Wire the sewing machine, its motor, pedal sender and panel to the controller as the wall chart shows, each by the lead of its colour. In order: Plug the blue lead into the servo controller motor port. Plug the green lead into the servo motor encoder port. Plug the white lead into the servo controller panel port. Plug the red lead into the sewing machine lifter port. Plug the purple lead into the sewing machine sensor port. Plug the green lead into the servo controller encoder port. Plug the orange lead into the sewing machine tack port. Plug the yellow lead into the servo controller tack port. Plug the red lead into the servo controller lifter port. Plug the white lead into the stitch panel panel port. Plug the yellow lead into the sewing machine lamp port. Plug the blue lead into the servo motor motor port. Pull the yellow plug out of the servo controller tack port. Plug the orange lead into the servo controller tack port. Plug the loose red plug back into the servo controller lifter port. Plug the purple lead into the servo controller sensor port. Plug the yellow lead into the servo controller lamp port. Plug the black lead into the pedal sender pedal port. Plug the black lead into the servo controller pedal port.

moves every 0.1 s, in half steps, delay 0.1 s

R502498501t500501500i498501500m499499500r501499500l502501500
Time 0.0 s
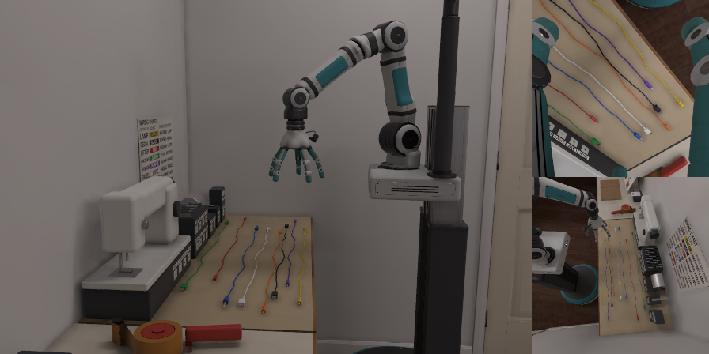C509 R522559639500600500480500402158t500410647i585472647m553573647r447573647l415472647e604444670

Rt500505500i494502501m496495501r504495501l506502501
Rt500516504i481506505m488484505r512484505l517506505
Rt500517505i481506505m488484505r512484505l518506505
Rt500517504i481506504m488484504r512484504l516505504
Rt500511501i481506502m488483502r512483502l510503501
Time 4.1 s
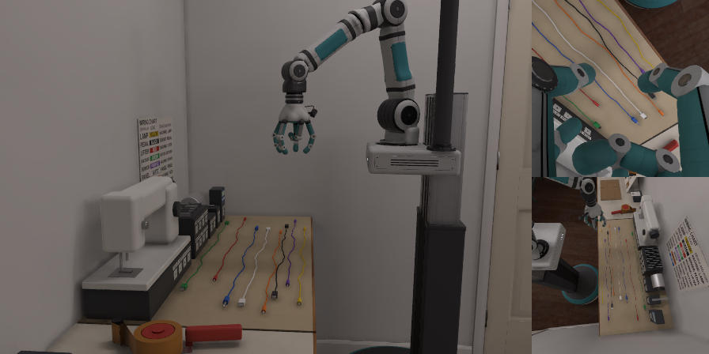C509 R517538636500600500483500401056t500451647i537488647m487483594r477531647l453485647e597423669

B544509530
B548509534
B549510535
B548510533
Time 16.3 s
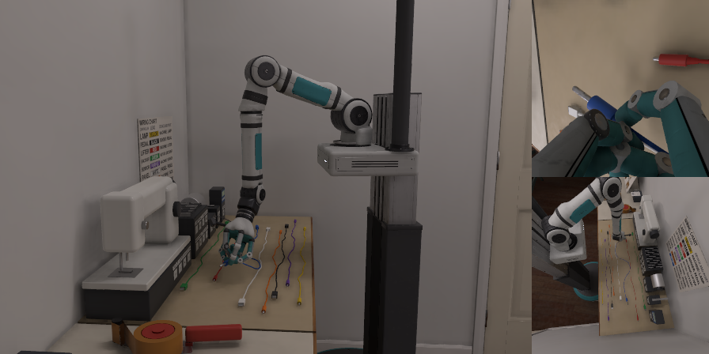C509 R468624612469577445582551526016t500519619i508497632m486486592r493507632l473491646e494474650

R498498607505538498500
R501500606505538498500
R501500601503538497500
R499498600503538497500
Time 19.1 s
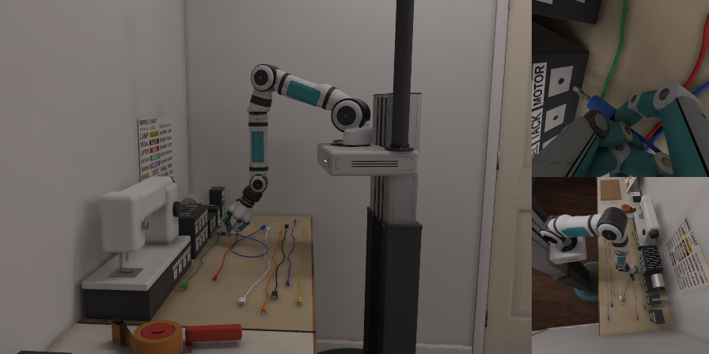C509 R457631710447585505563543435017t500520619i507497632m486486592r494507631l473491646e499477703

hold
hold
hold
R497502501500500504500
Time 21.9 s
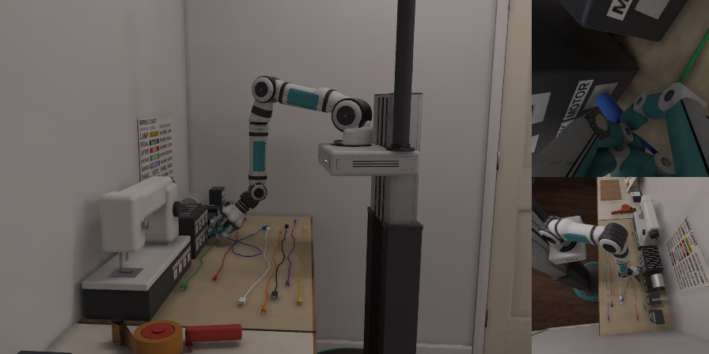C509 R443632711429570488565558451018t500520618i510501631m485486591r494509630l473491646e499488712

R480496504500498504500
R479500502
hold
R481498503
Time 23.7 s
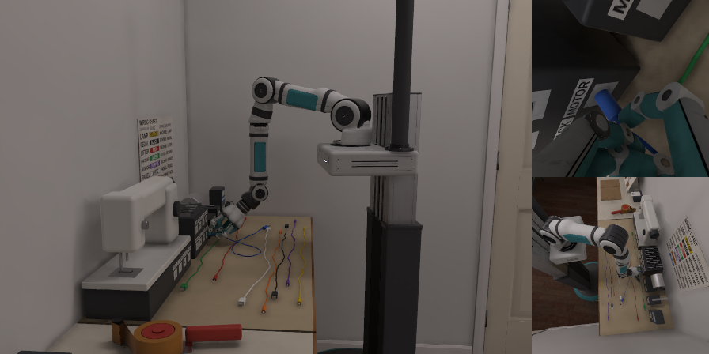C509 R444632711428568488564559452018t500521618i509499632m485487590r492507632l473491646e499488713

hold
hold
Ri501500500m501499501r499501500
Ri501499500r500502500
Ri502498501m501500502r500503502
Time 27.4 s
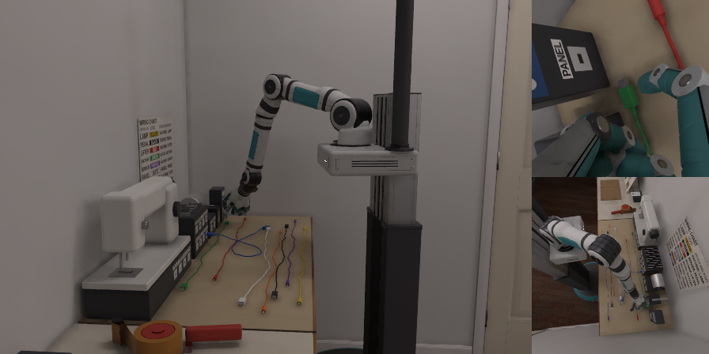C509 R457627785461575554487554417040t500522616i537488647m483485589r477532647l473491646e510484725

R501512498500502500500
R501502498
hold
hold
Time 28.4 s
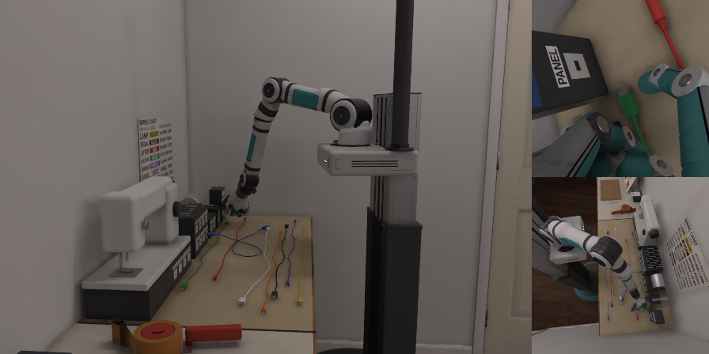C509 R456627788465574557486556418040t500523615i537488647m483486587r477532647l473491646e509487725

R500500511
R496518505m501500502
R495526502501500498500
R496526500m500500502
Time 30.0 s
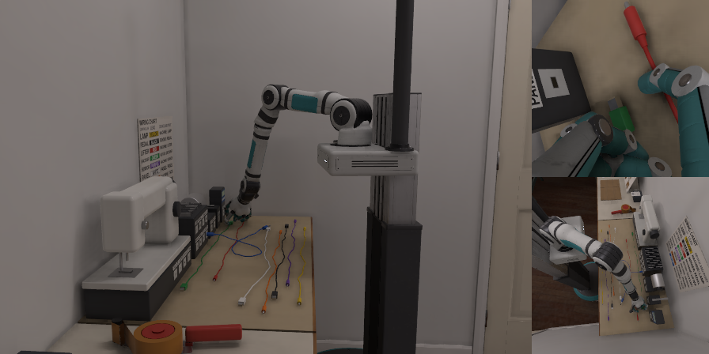C509 R460635790467574558486557419041t500525613i537488647m482486586r477531646l473491646e509494727

R508488497r501500500
R499482497499500502500
R491480491498500504500m500500502
R484480482498498505500
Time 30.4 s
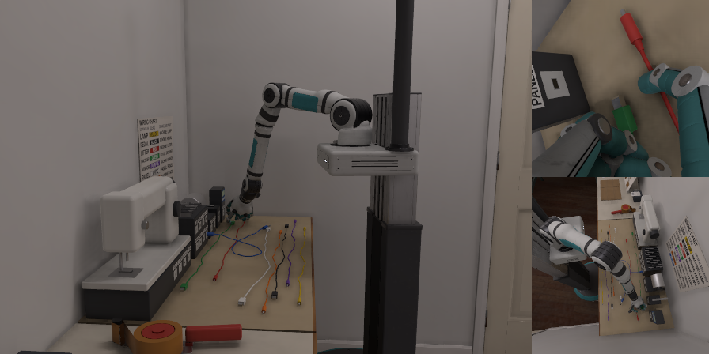C509 R461633789467574558486557419041t500525614i537488647m482486585r478531646l473491646e509491727

R480482476496498505500
R480486476496498505500
R487490485
Rr499500500
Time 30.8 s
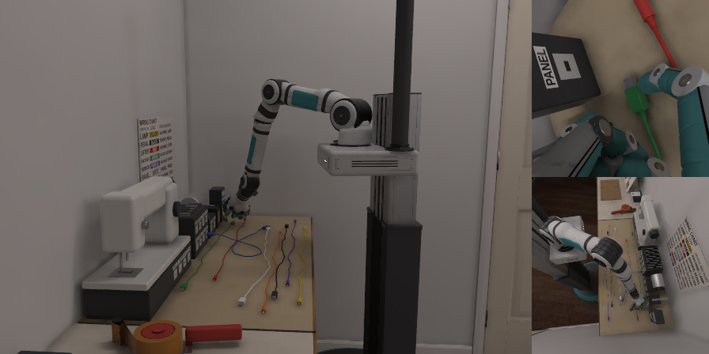C509 R457630785463575556485554417042t500525613i537488647m482486585r478531646l473491646e508489725

hold
R503498499
hold
hold
Rm500500502
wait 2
R503498497499506502500
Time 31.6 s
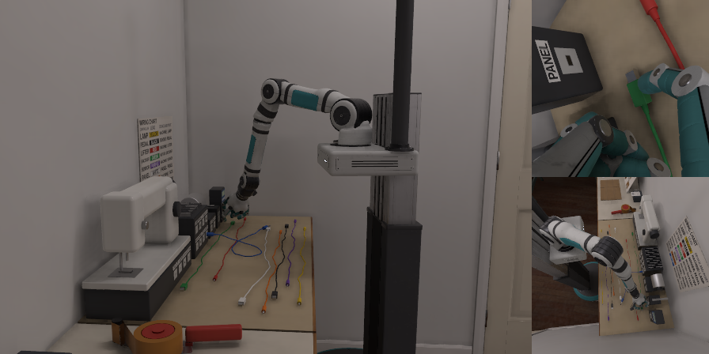C509 R456630785463574556485554417042t500525612i537488647m481486585r477531646l473491646e508489725

R506498496499512502500
R506498496500518500500
R505496498501520498500
R505496498500520500500
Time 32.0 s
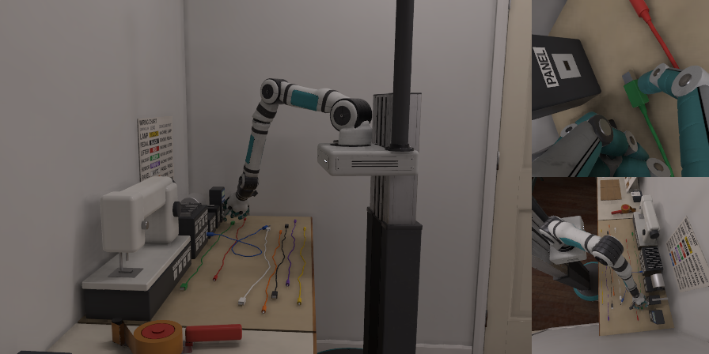C509 R457630785467574558478554419042t500525612i537488647m481486585r477531646l473491646e507489723

R507498499502518501500
R505498498502516501500
R503498497500512500500
hold
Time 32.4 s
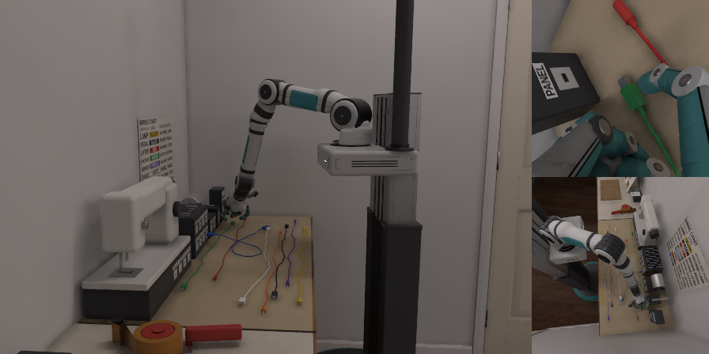C509 R458630785476574563466554423042t500525612i537488647m481486585r477531646l473491646e505489721

R503498499500502500500
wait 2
Ri499500500r501500500
hold
Ri498500499r501499499
hold
Ri498500499r501498499
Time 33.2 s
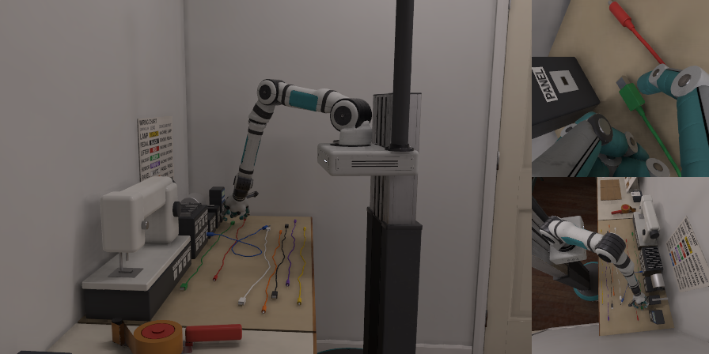C509 R458630785477574563465554423042t500525612i536488646m481486585r478531646l473491646e504489721

Ri498501500
Ri498501500
Rr501498500
Ri498501500
Ri498501499
Rr501499499
Ri498500499r501499499
R503500499i490503496m502500508r506492496
R500520500r506492496
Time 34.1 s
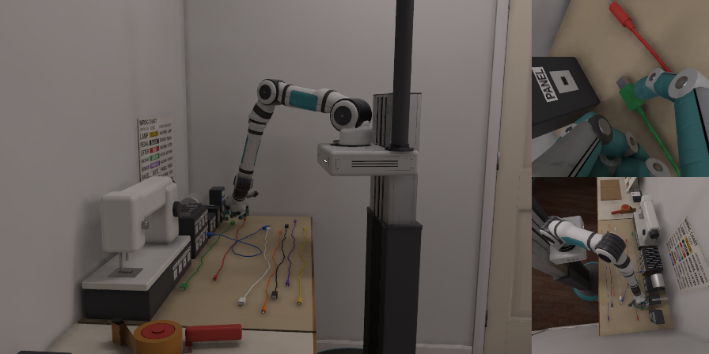C509 R458630785477574563465554423039t500526612i531490645m481486585r480527644l473491646e504489721

R499540502i490503496m503500507r506492496
R498538499i491503495r506492495
R497524501i491503495r506492495
R497514501i491503495m503500506r506492495
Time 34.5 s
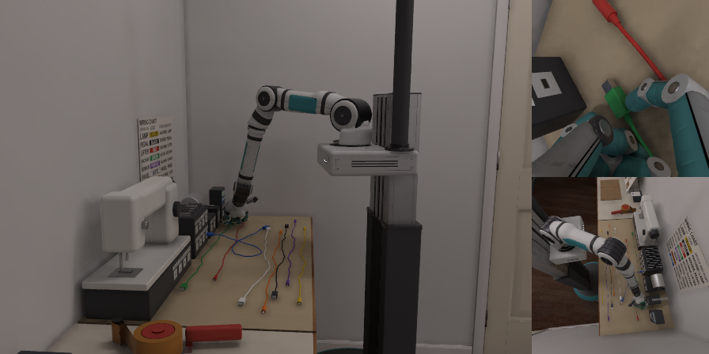C509 R458637785477574563465554424030t500525613i517494638m481485587r489516638l473491646e503497721

R500512500i491503494r505493494
R498508499i492503494r505493494
R496506498i492503494r505493494
R496504498i492503493r505494493
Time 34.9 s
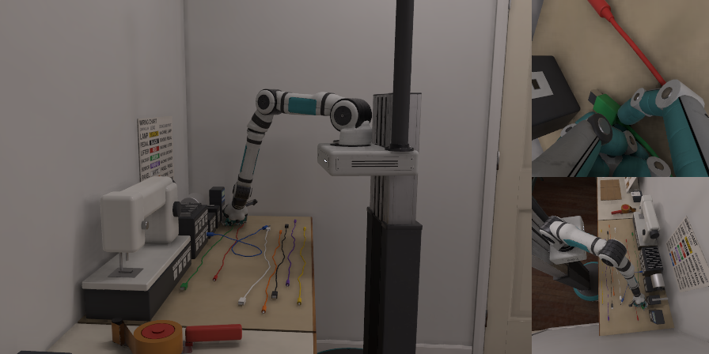C509 R457640785477574563465554424024t500525613i510497633m481485586r493509633l473491647e503499722

Ri492503493r506494493
hold
hold
R502494501
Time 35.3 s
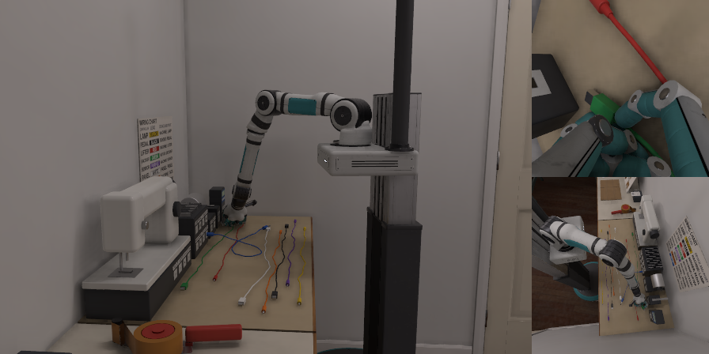C509 R457640785477574563465554423023t500525613i507496631m481485587r493507631l473491647e503500721

R502490501
R504484500
R508478497
R510472498
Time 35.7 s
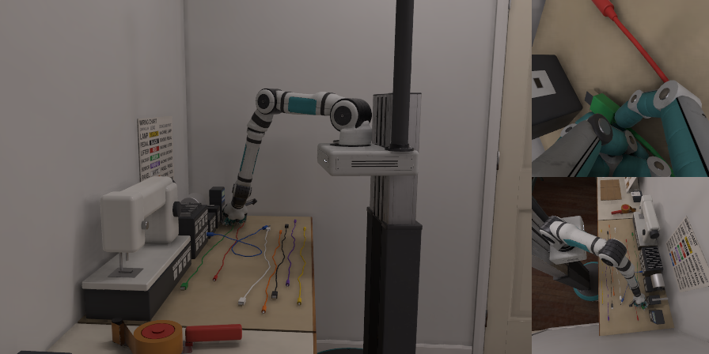C509 R457638785477574563465554423023t500525613i507496631m481485587r493507631l473491647e503497721

R510472498
R507482499
hold
hold
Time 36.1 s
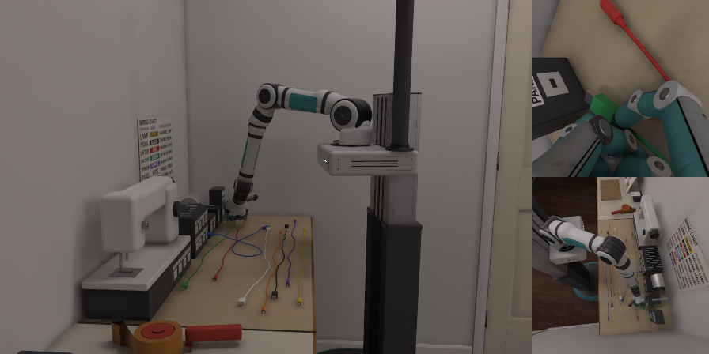C509 R458634785477574563465554423023t500525613i507496631m481485587r493507631l473491647e504493721

hold
R503482499500496500500m505499506
R503466497499488497500
R504456486499480497500
R509460475497472497500m505499506
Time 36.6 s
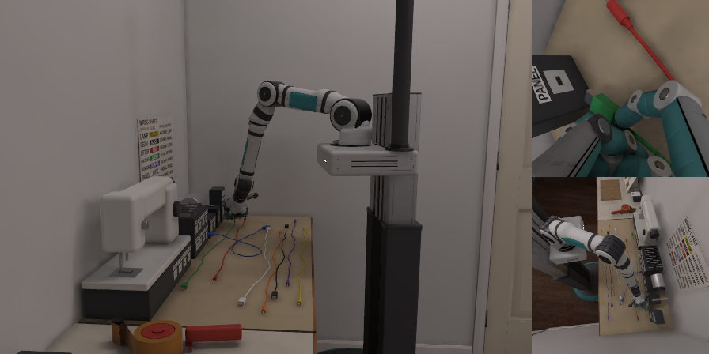C509 R458630785474575561470554421022t500524614i507496631m482484587r493507631l473491647e506487722

R513470462497466497500
R515480456497462497500m505499507
R515488452497462497500
R513492451497462497500
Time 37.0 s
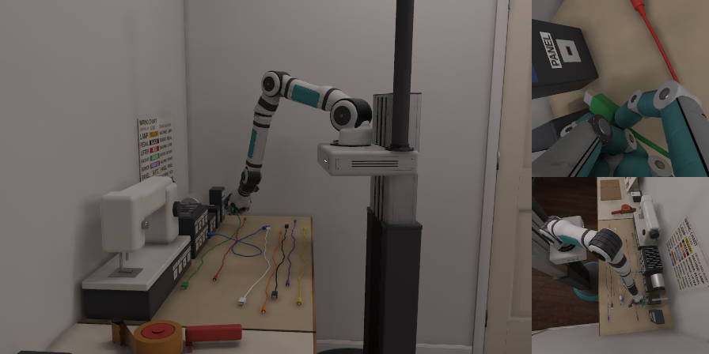C509 R460624776462577552493553416022t500524613i507496631m482484587r493507631l473491647e510479722

R514494449497460497500
R515496452498460495500
R512498453500462496500
R511500452500462496500
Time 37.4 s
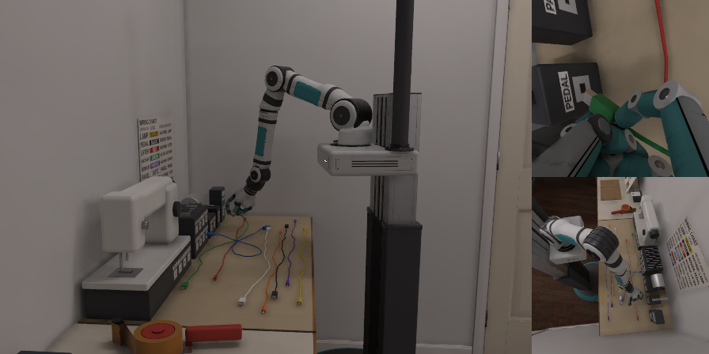C509 R463624766452579538519552417022t500524614i507496631m482484587r493507631l473491647e513476723

R507504450498460495500
R502506451498460495500
R495512454500464496500
R485518460499466497500
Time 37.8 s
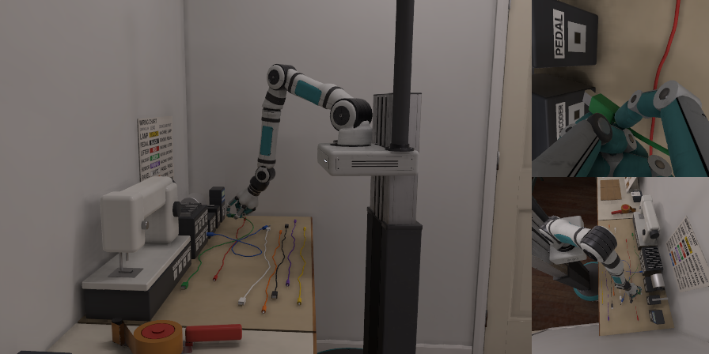C509 R463625755446581524544550425022t500524613i507496631m482484587r494507631l473491647e513476724

R478520475499472497500
R476518489501478498500
R477514498501484498500
R482510501500490500500
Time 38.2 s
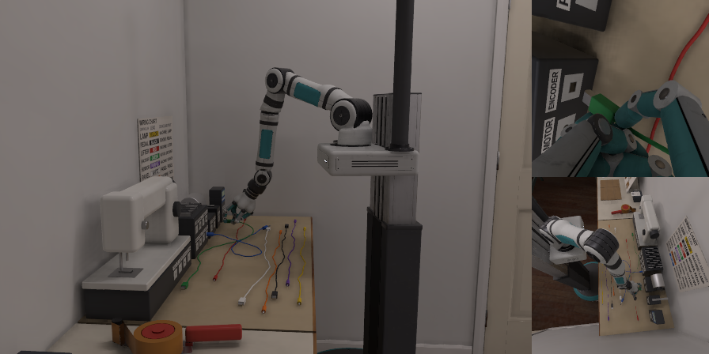C509 R459629750445582514557550434022t500524614i507496631m482484587r494507631l473491647e512479724

R489504500
R499500497500498500500
hold
hold
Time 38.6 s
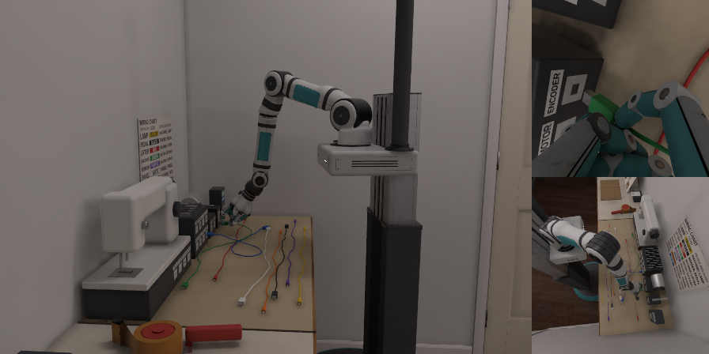C509 R456631750444582511560549437022t500524614i507496631m482484586r494507631l473491647e511481725

R494500499495498502500
R487502499490496502500
R485504500490496502500
R487502499490496502500
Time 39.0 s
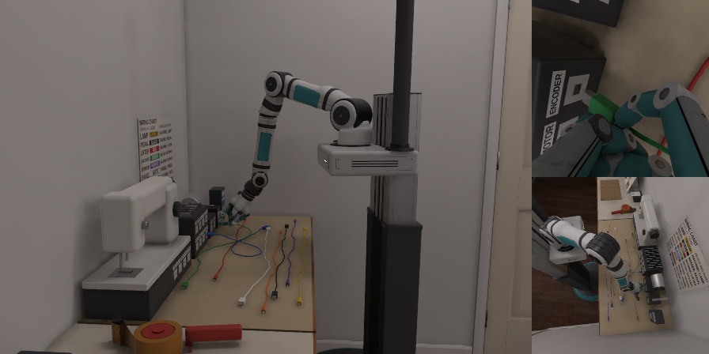C509 R454631750444582508561548437022t500524613i507496631m482484587r494507631l473491647e511482725

R489500500
R493498501
R494498499
R495498498
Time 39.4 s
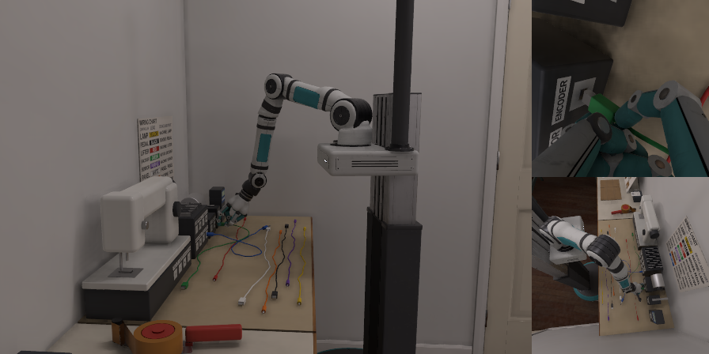C509 R452632750443582503562545436022t500524614i507496631m482484586r494507631l473491647e511484726

R494498499
R492496499
R491494500
R488494501
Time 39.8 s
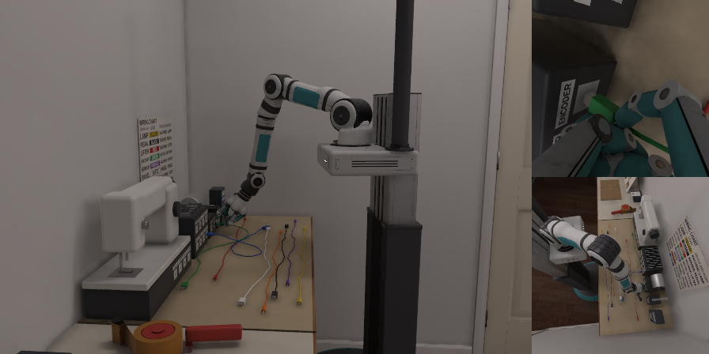C509 R450632750443582503562545436022t500524613i508497631m483484587r494507631l473491647e510484725

hold
hold
hold
R493498501500494515500
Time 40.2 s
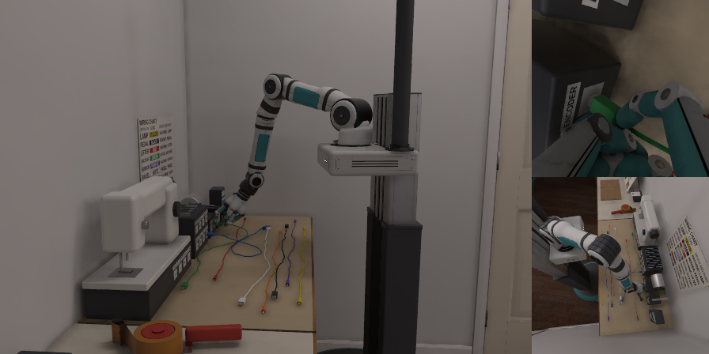C509 R449632750443582503562545436022t500524614i508497631m482484586r494508631l473491647e510484725

R488498503499488526500
R485496504500484533500m505499507
R481494503500484533500
R479494504501488527500i491500494
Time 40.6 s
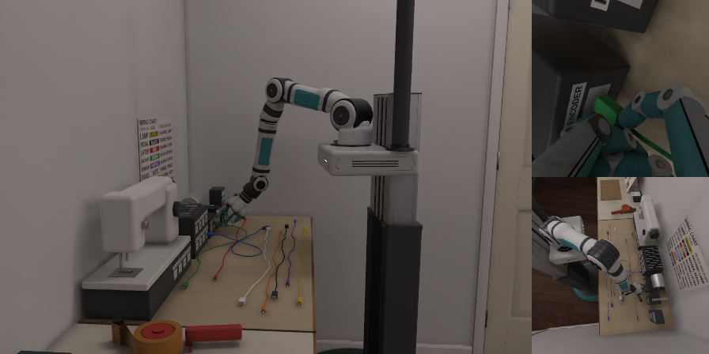C509 R448631751430571497558555441023t500524613i509499631m483484587r495509631l473491647e513491731

R479494502501492518500
R479492502501494512500i491499495
R481490503i491499495
R481494503
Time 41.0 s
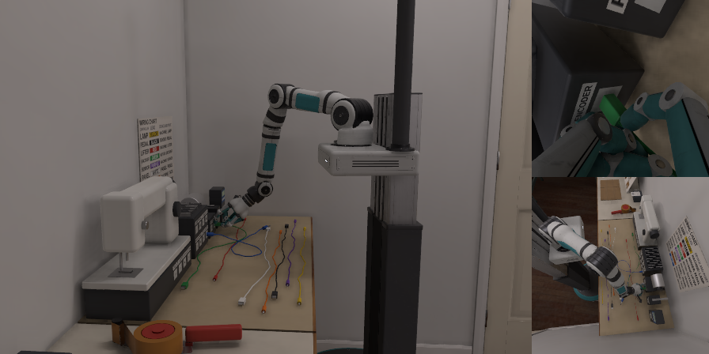C509 R446631751423564494555561443024t500524614i510502630m483484586r495511631l473491646e514494733

R482496501501500503500
hold
R484496502
R490496502
R499498502
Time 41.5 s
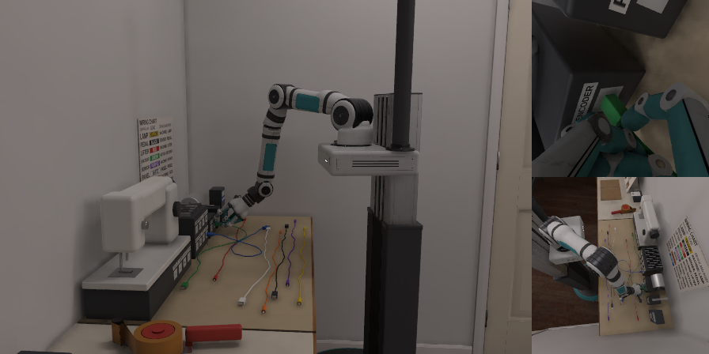C509 R446631751423563494555561443024t500524614i510501630m483484587r495511631l474491646e514494733

R502500501
R504500500
hold
hold
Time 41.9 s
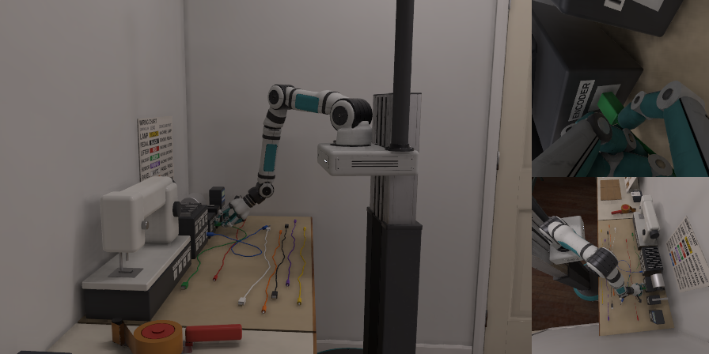C509 R447632750423563494555562444022t500524615i508498631m483483586r493508631l474491646e515494733

Ri492502494r507495494
hold
Rm501500503
R504496500i495501497r504497497
R507496499m501500503
R507498499m501500503
R508498497
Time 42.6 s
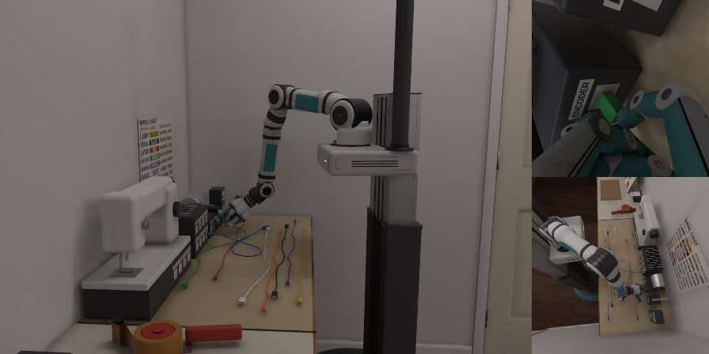C509 R448631750423563494555562444023t500524613i508498631m482484586r493508631l474491646e515494733

Ri496502496
R505498498
hold
hold
Ri501500500m501500503r499501500
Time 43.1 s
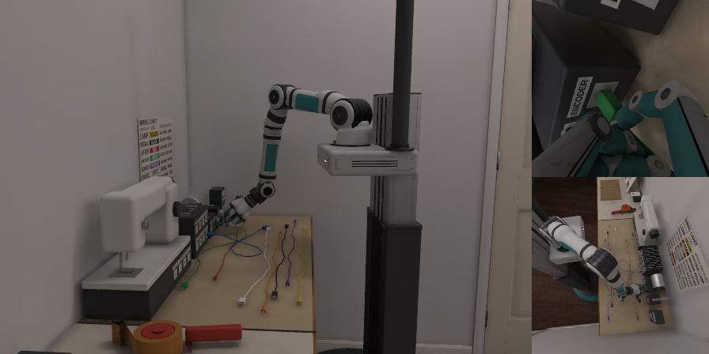C509 R448631750423563494555562444023t500525613i508497631m482484586r492507631l474491646e515494734

Rr500501500
Ri502499502m501500503r500503502
Ri502499502r500503502
Ri502499502
Ri502499502r499502502
Ri502499502m501500503r499502502
Ri502499502r499502502
Ri503500502m501500503r499502502l499500500
Ri503500502r499502502
Rm501500503r498502502
